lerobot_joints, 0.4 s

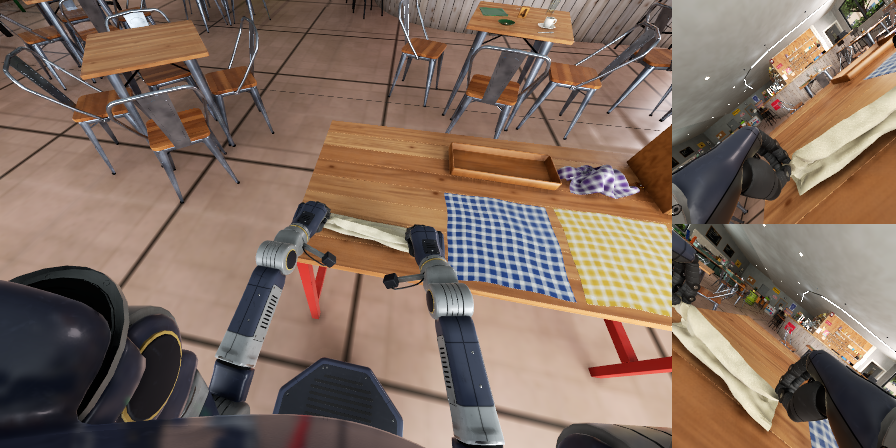R joints -9 -10 -3 108 -5 -29 5, 495 -112 75, 50 9 -86, 85 14 51, 0, tips 16 53 119, 21 55 124, 4 54 125, -12 51 121, -28 53 109. L joints 12 -6 -16 103 10 -30 -13, 521 136 69, 50 -9 -86, -85 15 -51, 0, tips 16 -49 120, 20 -60 126, 4 -54 124, -13 -52 122, -28 -53 109. Torso joints 590. Base. Head 12 54. Camera 103 15 661, 57 12 -81, 20 -98 0
{"right_j1.pos": -8.6, "right_j2.pos": -10.4, "right_j3.pos": -3.4, "right_j4.pos": 107.5, "right_j5.pos": -4.9, "right_j6.pos": -29.5, "right_j7.pos": 4.8, "right_grip.pos": 0, "right_thumb_x.pos": 16.1, "right_thumb_y.pos": 52.6, "right_thumb_z.pos": 118.7, "right_index_x.pos": 20.6, "right_index_y.pos": 55.4, "right_index_z.pos": 124.3, "right_middle_x.pos": 4.1, "right_middle_y.pos": 54.2, "right_middle_z.pos": 124.5, "right_ring_x.pos": -12.4, "right_ring_y.pos": 50.9, "right_ring_z.pos": 121.3, "right_little_x.pos": -28.0, "right_little_y.pos": 53.4, "right_little_z.pos": 109.4, "left_j1.pos": 11.6, "left_j2.pos": -6.4, "left_j3.pos": -15.6, "left_j4.pos": 103.1, "left_j5.pos": 10.2, "left_j6.pos": -29.8, "left_j7.pos": -12.8, "left_grip.pos": 0, "left_thumb_x.pos": 16.1, "left_thumb_y.pos": -48.9, "left_thumb_z.pos": 119.8, "left_index_x.pos": 20.4, "left_index_y.pos": -60.3, "left_index_z.pos": 126.1, "left_middle_x.pos": 4.4, "left_middle_y.pos": -54.1, "left_middle_z.pos": 124.0, "left_ring_x.pos": -12.9, "left_ring_y.pos": -51.5, "left_ring_z.pos": 121.7, "left_little_x.pos": -28.1, "left_little_y.pos": -53.1, "left_little_z.pos": 109.1, "t1.pos": 589.5, "forward.pos": 0.0, "left.pos": 0.0, "turn_left.pos": 0.0, "pan.pos": 11.5, "tilt.pos": 54.4}

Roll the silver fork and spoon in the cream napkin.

{"right_j1.pos": -7.8, "right_j2.pos": -15.3, "right_j3.pos": -4.5, "right_j4.pos": 105.9, "right_j5.pos": -7.3, "right_j6.pos": -20.8, "right_j7.pos": 6.6, "right_grip.pos": 0, "right_thumb_x.pos": 18.1, "right_thumb_y.pos": 66.3, "right_thumb_z.pos": 110.8, "right_index_x.pos": 19.8, "right_index_y.pos": 41.2, "right_index_z.pos": 118.2, "right_middle_x.pos": 4.7, "right_middle_y.pos": 47.6, "right_middle_z.pos": 121.4, "right_ring_x.pos": -12.4, "right_ring_y.pos": 50.8, "right_ring_z.pos": 121.3, "right_little_x.pos": -27.9, "right_little_y.pos": 54.3, "right_little_z.pos": 109.4, "left_j1.pos": 10.2, "left_j2.pos": -10.4, "left_j3.pos": -13.0, "left_j4.pos": 101.7, "left_j5.pos": 16.8, "left_j6.pos": -22.7, "left_j7.pos": -20.5, "left_grip.pos": 0, "left_thumb_x.pos": 18.3, "left_thumb_y.pos": -65.2, "left_thumb_z.pos": 111.4, "left_index_x.pos": 19.6, "left_index_y.pos": -40.3, "left_index_z.pos": 118.0, "left_middle_x.pos": 4.6, "left_middle_y.pos": -48.9, "left_middle_z.pos": 121.2, "left_ring_x.pos": -12.9, "left_ring_y.pos": -51.4, "left_ring_z.pos": 121.8, "left_little_x.pos": -28.0, "left_little_y.pos": -53.1, "left_little_z.pos": 109.1, "t1.pos": 589.5, "forward.pos": 0.0, "left.pos": 0.0, "turn_left.pos": 0.0, "pan.pos": 11.4, "tilt.pos": 54.4}
